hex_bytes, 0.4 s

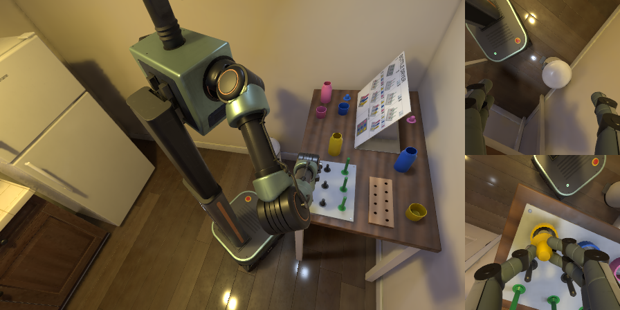R 108 912 456, 0 100 0, -11 0 99, 12, tips 0 -15 146, 12 14 146, -12 15 146. L -195 843 1047, 0 100 0, -22 0 98, 126, tips 0 75 145, 12 -74 147, -12 -74 147. Base. Camera 994, -18 77 61, 97 23 0

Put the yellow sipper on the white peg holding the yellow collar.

800800800800800800C1A80074C80C8008A88098008A8809800800800800800800000800800800800800800800800800800800800
